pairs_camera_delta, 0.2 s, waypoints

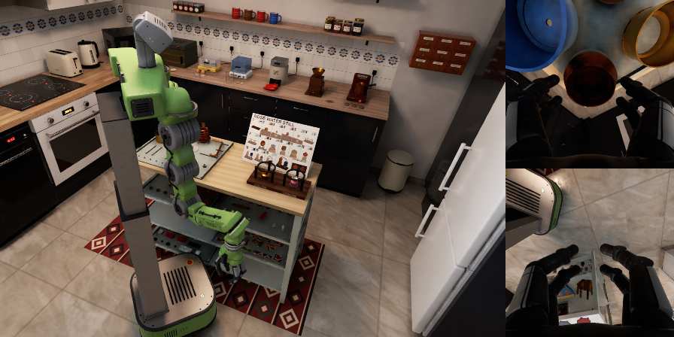R -90 407 1217, -12 85 51, 78 40 -49, 31, tips 18 -24 147, 18 23 146, -18 24 147, -18 -24 146. L -544 -318 2157, -11 76 64, -87 24 -43, 89, tips 19 52 147, 18 -53 147, -18 -53 147, -18 53 147. Base. Camera 1109, 6 -82 -58

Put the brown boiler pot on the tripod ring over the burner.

R: position x=+0 y=+0 z=+0 grip=-1 thumb thumb_x=+0 thumb_y=+0 thumb_z=+0 index index_x=+0 index_y=-1 index_z=+0 middle middle_x=+0 middle_y=+0 middle_z=+0 ring ring_x=+0 ring_y=+0 ring_z=+0 | L: position x=-1 y=+9 z=+7 rotation rx=+0.1 ry=+0.0 rz=+0.1 grip=+1 index index_x=+0 index_y=+0 index_z=+0 middle middle_x=+0 middle_y=+0 middle_z=+1 ring ring_x=+0 ring_y=+0 ring_z=+0
